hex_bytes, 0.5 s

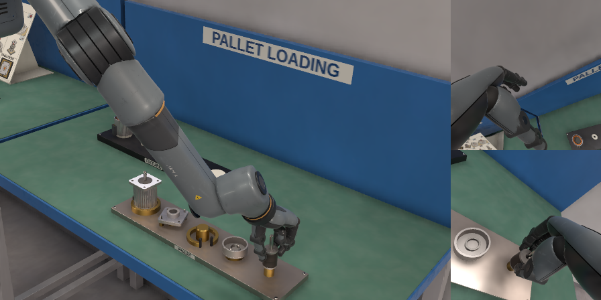R 123 696 948, 2 100 2, 74 -3 67, 22, tips 18 26 124, 25 64 125, 6 64 124, -14 43 56. L -241 122 1570, 0 100 0, -47 0 -88, 96, tips 17 13 122, 29 -106 123, 6 -107 125, -18 -107 121. Camera 769, 2 45 89, 100 -5 0

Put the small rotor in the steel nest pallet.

809804808800800800B667EE72382980D87C81C800877821800800800801800800800800800000800800800800800800800800800800800800
